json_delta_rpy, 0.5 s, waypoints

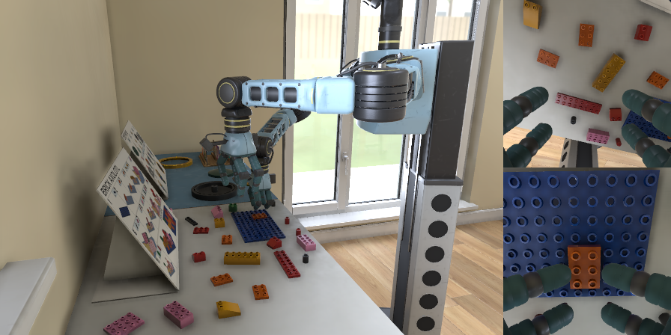R 435 13 34, 1 -1 -100, 33 -94 1, 21, tips 19 -19 108, 19 18 108, -19 19 109, -19 -19 108. L 454 363 232, -1 -1 -100, 59 -81 0, 59, tips 19 36 121, 19 -40 125, -19 -40 125, -19 40 125. Base. Camera 336 1191 511, 10 -96 -27, -99 -10 -1

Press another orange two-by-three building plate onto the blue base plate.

{"right": {"position": {"x": -6.8, "y": -135.2, "z": 122.5}, "rotation": {"roll": 0.0, "pitch": 0.2, "yaw": -14.5}, "thumb": {"thumb_x": 0.0, "thumb_y": -0.2, "thumb_z": 0.2}, "index": {"index_x": 0.0, "index_y": 0.5, "index_z": 0.4}, "middle": {"middle_x": 0.0, "middle_y": 0.3, "middle_z": -0.1}, "ring": {"ring_x": 0.0, "ring_y": -0.8, "ring_z": 1.0}}, "left": {"position": {"x": 42.4, "y": 28.7, "z": -166.7}, "rotation": {"roll": 0.4, "pitch": -0.5, "yaw": -4.7}, "grip": 0.26, "thumb": {"thumb_x": 0.0, "thumb_y": -13.0, "thumb_z": -11.9}, "index": {"index_x": 0.0, "index_y": 17.1, "index_z": -15.7}, "middle": {"middle_x": 0.0, "middle_y": 17.1, "middle_z": -15.7}, "ring": {"ring_x": 0.0, "ring_y": -17.1, "ring_z": -15.7}}, "base": {"forward": -0.1, "left": 0.1, "turn_left": 0.0}}
